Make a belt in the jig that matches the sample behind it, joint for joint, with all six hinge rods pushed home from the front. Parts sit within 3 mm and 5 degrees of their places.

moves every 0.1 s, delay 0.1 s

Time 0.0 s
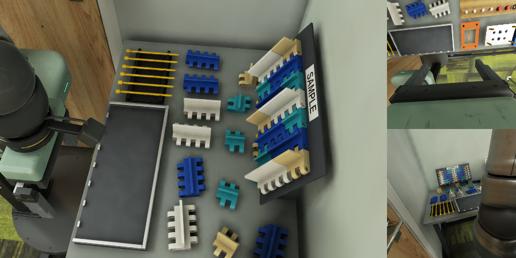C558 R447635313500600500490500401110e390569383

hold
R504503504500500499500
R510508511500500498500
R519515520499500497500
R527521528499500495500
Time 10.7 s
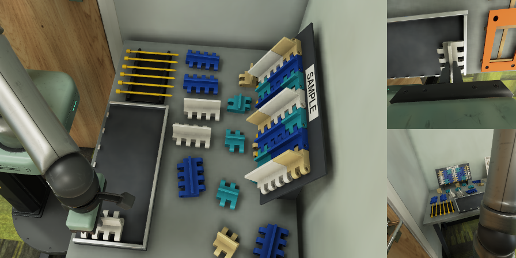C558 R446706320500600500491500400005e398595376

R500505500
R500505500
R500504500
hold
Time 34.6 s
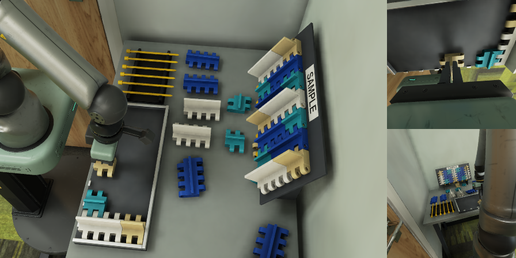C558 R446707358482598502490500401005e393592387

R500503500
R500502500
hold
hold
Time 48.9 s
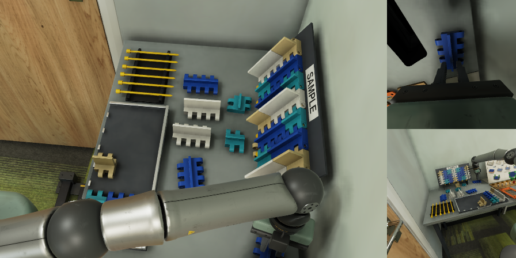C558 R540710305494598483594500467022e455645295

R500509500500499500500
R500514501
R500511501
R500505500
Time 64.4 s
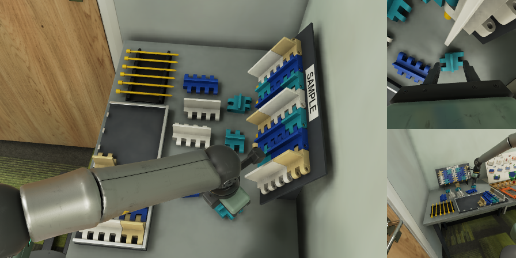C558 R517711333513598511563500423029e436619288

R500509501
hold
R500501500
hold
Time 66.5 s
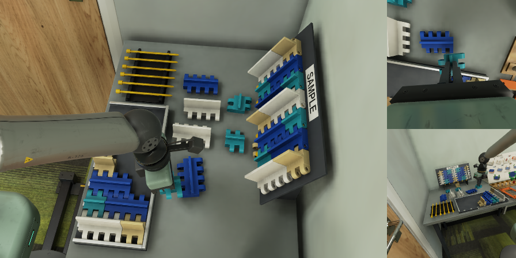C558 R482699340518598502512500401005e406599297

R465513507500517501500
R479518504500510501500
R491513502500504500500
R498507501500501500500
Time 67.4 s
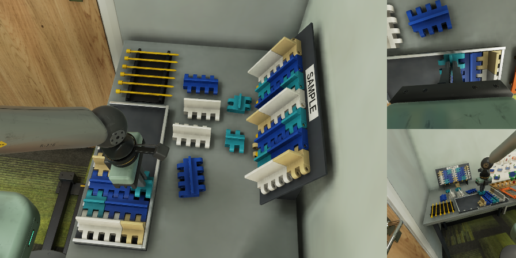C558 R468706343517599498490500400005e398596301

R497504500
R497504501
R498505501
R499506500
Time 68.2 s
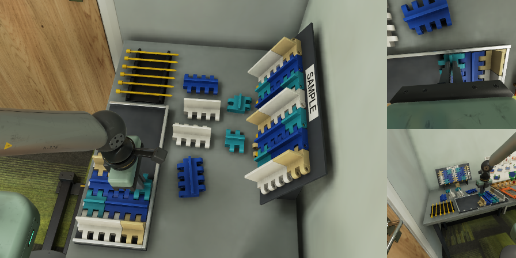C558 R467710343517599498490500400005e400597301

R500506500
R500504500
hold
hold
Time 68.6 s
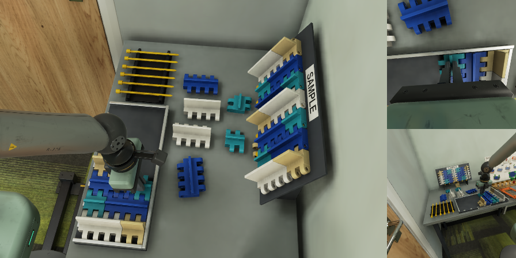C558 R467712343517598498490500400005e401597302

R500500500500500500517
hold
hold
hold
R500498500
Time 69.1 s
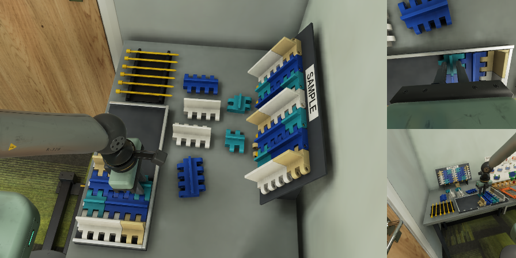C558 R467712343517598498490500400022e401597302

R500489501
R504481505
R515483518500501502500
R525491532500501505500e534513507
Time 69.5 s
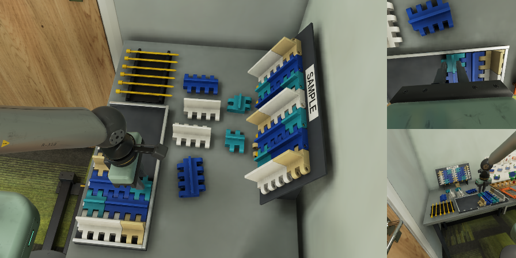C558 R469706345517599498490500400022e399596301

R531497540500500506500
R533499542501500505500
R533500544501501505500
R533500542501501505500
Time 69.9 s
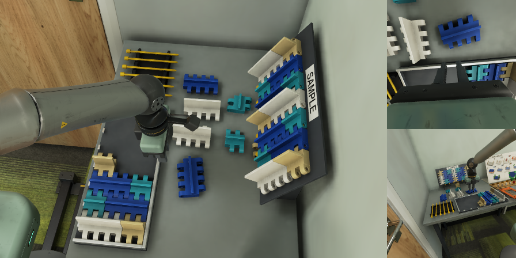C558 R482704363508600499489500401022e416604307

R531500540501500505500
R527500535501500504500
R520500526501500503500
R512499515
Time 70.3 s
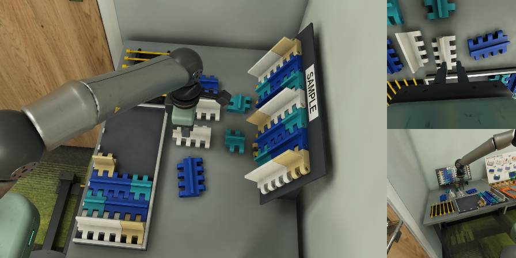C558 R496704381500600500489500401022e434621319

R506499507500501500500
hold
hold
hold
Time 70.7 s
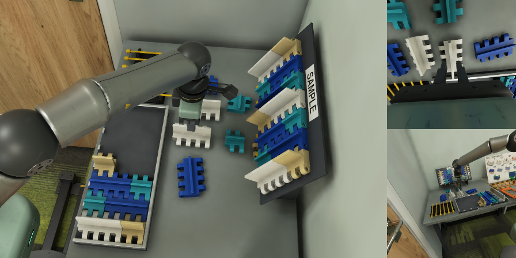C558 R497704382500600500488500401022e435623321

R500510500
R500518500
R500517500
R500511500
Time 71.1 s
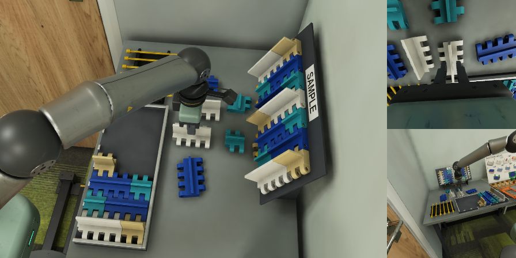C558 R497709382500600500488500401022e436624321

R500506500
hold
hold
hold
R500500500500500500478
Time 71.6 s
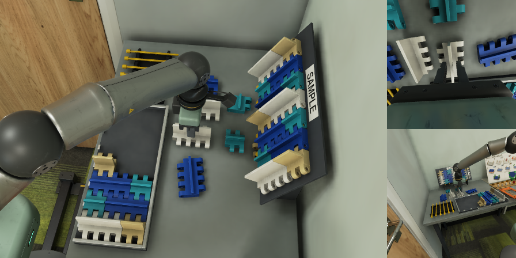C558 R497711382500600500488500401022e436625322

hold
hold
hold
R500498500
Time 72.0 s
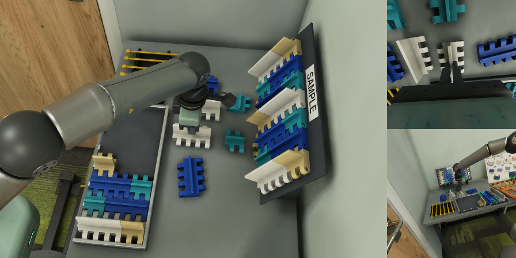C558 R497711382500600500488500401005e436625322

R500489500
R499477500
R496465497
R490460492
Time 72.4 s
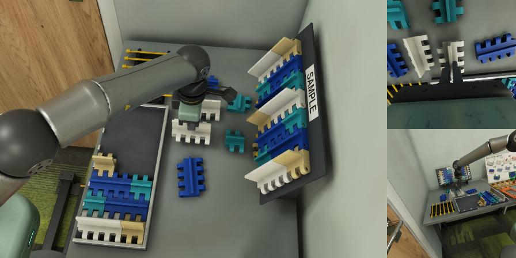C558 R496702382500600500488500401005e433621320

R476475481500499500500e479474479
R463496472
R458506467
R456509468500499501500
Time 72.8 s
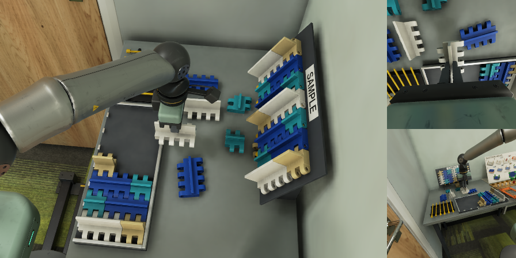C558 R485697373501600500489500401005e425612313

R458510468
R462510470
R471507478
R481505485
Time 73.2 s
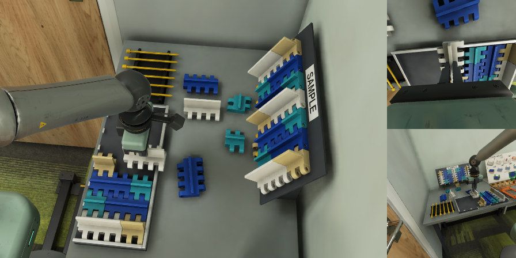C558 R467701359500600500490500401005e410601304

R490502492500499500500
R497500498500499500500
hold
hold
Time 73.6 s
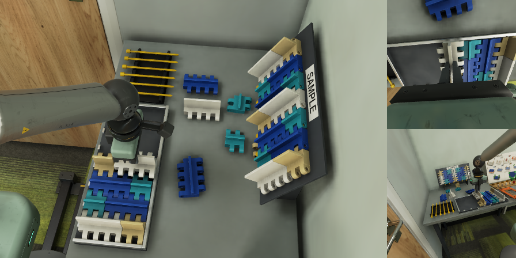C558 R463702356500600500491500400005e405599303

hold
R500500500
R498502500
R497504500
R497504500
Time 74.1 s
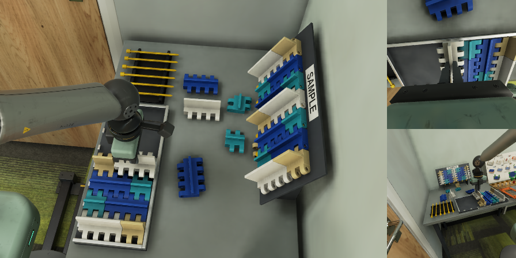C558 R463702356500600500491500400005e405599303

R498504500
R499505500
R500506500
R500505500
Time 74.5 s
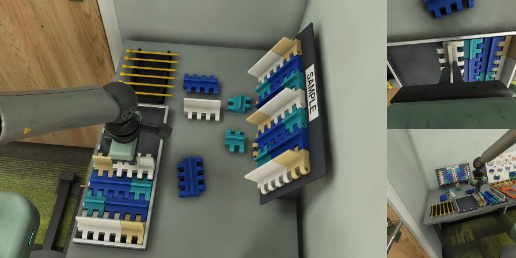C558 R462705356500600500491500400005e406599303

R500505500
R500506500
R500506500
R499505500
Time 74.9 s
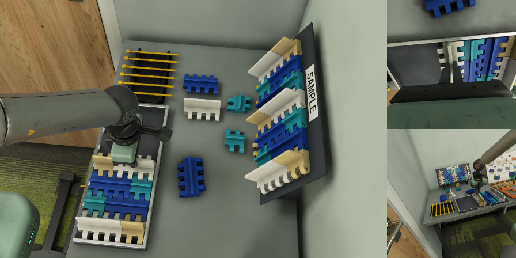C558 R462707356500600500491500400005e407600303

hold
R500500500
hold
hold
R500500500500500500517
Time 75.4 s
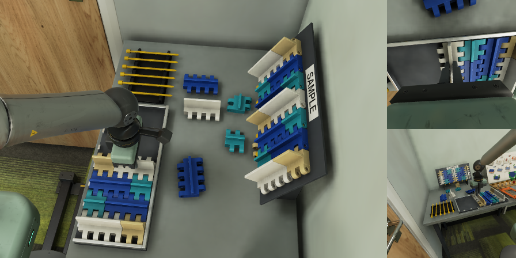C558 R462708356500600500491500400005e408600304

hold
hold
hold
R500498500
R501489500500501500500
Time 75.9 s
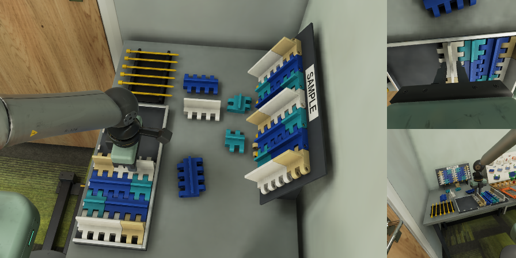C558 R462708356500600500491500400022e408600304

R503480500500504500500
R509482499500514500500
R516488497500525500500
R519492497500530500500
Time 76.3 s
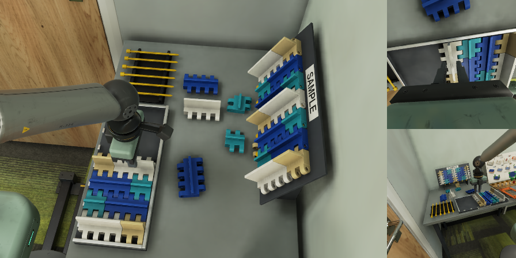C558 R465701356500600500475500403022e406599304

R520494497500531500500
R521495497500532500500
R520496497500532500500
R520495497500531500500
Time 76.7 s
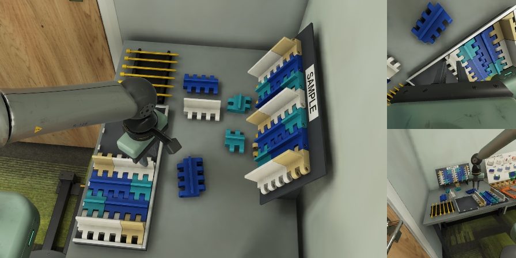C558 R473699355500600500437500422022e408600305

R520496497500531500500
R520496497500531500500
R522499497500531500500
R527511496500527500500
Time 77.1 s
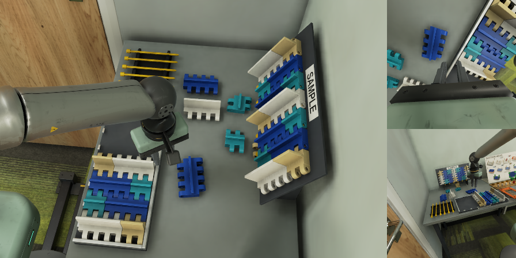C558 R482697354500600500408500460022e412603308

R529522496500522500500e526516505
R525528498500512499500
R519528498
R512519499
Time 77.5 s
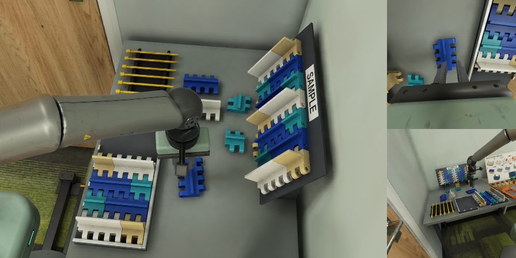C558 R493705352500600500400500492022e422609310

R506509499500500500500
hold
R500501500
hold
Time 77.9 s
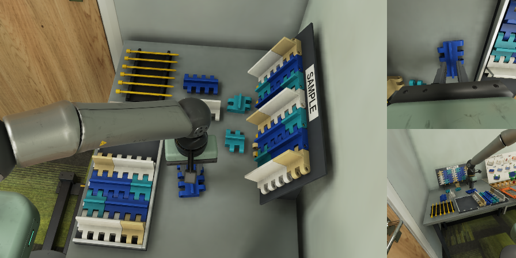C558 R497710352500600500400500492022e426612311

hold
R500508500
R500515499
R499513499
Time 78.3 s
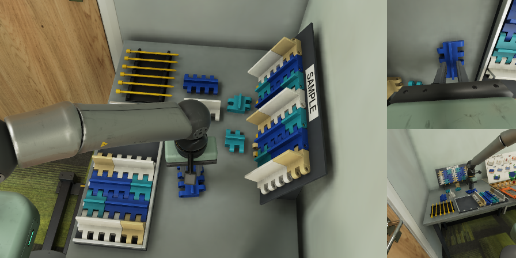C558 R497713352500600500400500492022e427612311

R499505500
R500501500
hold
R500500500
hold
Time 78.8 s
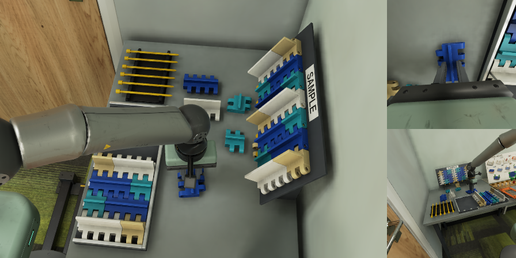C558 R497715352500600500400500492022e428613312

R500500500500500500478
hold
hold
hold
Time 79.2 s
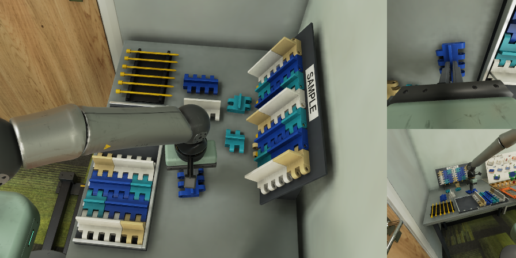C558 R497715352500600500400500492005e428613312

R500498500
R500489500
R500477500
R499464501500499500500
R495456502500496500500
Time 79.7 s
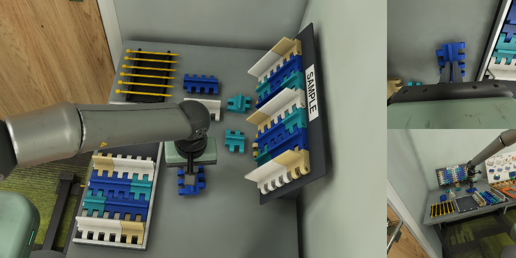C558 R497708352500600500400500492005e424610311

R484458507500486500500
R473469511500476500500
R467482514500471500500
R465491514500469501500
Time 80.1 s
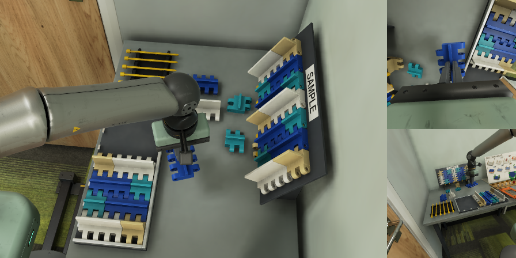C558 R490693354501600500404501472005e417605309

R464496515499468501500
R464497515500469500500
R464496515500469500500
R464496514500469500500
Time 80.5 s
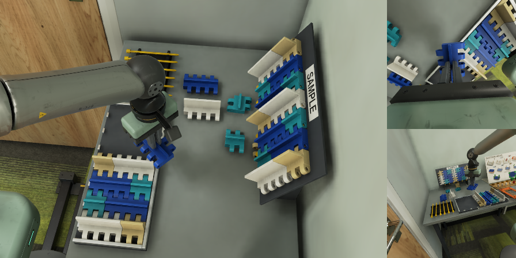C558 R474690361500600500429500430005e408600307

R464496515500469501500
R465499515500469501500
R469512513500472500500
R474526511500478500500e503501501
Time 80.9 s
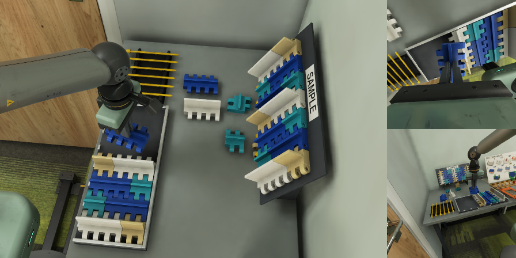C558 R458689367500600500469500405005e400597306

R486534506500487501500
R496535501
R499524500
R500512500
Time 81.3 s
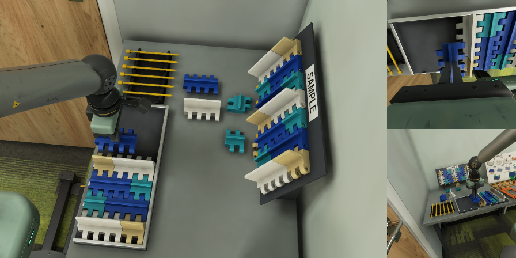C558 R451703370499600500491500400005e404599308

R500504500
hold
hold
hold
R501502500
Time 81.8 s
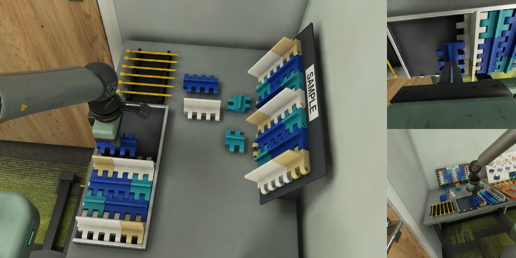C558 R451706370500600500491500400005e405599309

R501504500
R501505500
R500505500
R500506500
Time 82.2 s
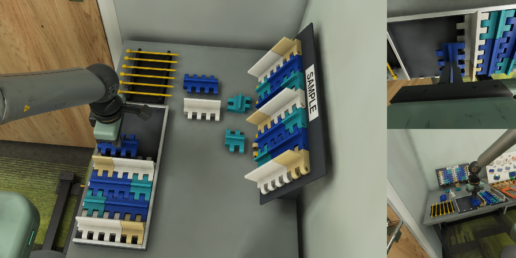C558 R451708370500600500491500400005e407600309

R500506500
R500505500
R500505500
R500506500
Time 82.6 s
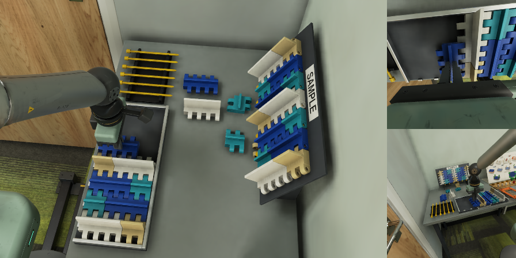C558 R451710370500600500491500400005e408601310

R500506500
hold
hold
R500500500500500500517
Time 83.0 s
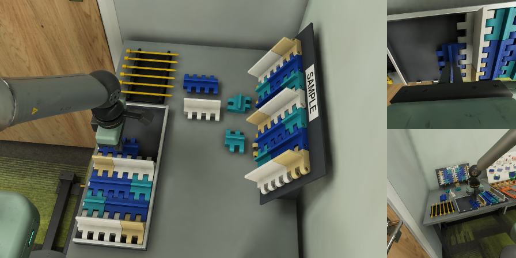C558 R451712370500600500491500400005e409601310

hold
hold
hold
hold
R500492500
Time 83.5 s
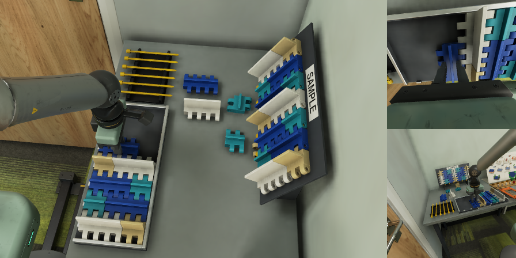C558 R451712370500600500491500400022e409601310

R502482500500500499500
R519483502500500497500
R539491504499500495500
R551499505499501494500
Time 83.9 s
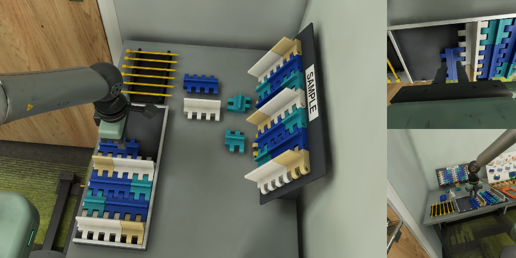C558 R457706371503600500491500400022e407600309

R555502506499501492500
R558503506499500492500
R557503506500500492500
R557503505500500492500
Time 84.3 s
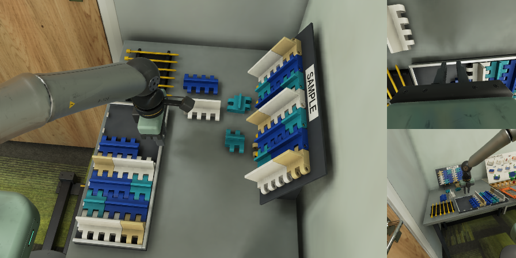C558 R482707374513599498490500401022e418607314

R557504506499500491500e526523510
R557504506499501491500
R556503506499501492500
R552503506499500492500
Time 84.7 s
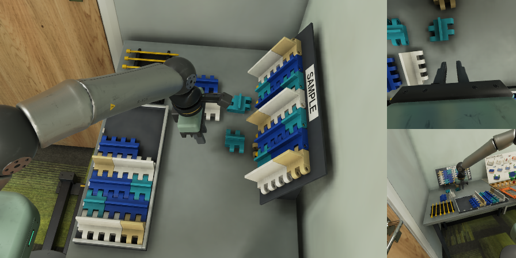C558 R507708376525597497489500401022e430617319

R546503505500500493500
R533502503500500495500
R519501502500500497500
R508500502
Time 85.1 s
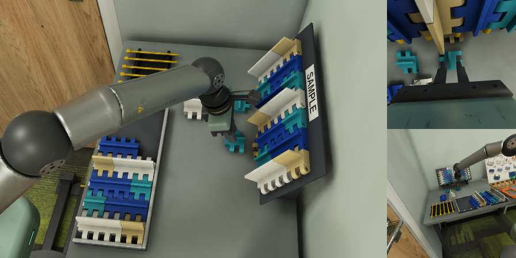C558 R525709378533594496489500401022e439629324

hold
R500501500500500499500
hold
hold
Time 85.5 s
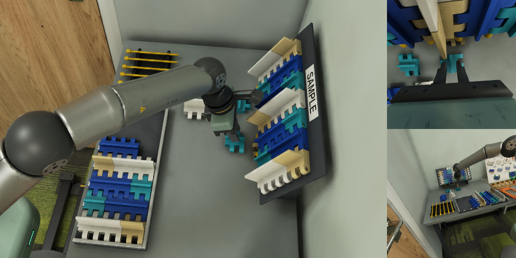C558 R525709378534594496489500401022e439629325

R500506500
R500514500
R501514500
R501507500
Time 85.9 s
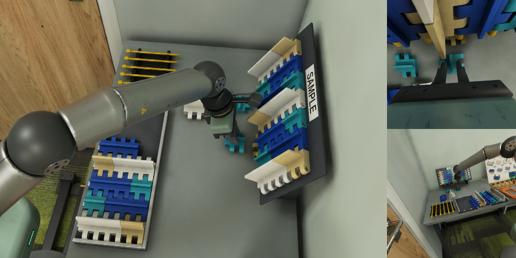C558 R525714378534594496489500401022e440630325

hold
hold
R500500500500500500478
hold
hold
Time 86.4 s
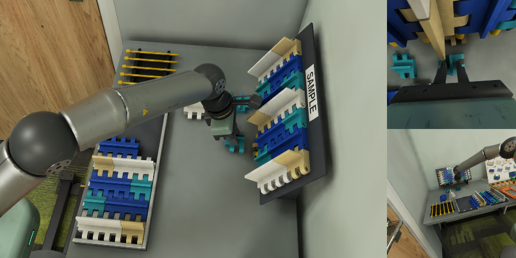C558 R525714378534594496489500401017e440630325

hold
R499500500
R494494500
R487486500
R472484497
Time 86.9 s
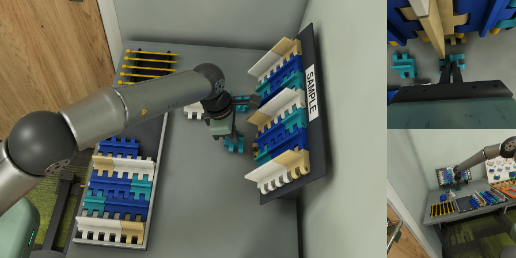C558 R525713378534594496488500401005e439629325

R458486494
R450488492500499500500
R448491490e467467485
R447492490e467471485
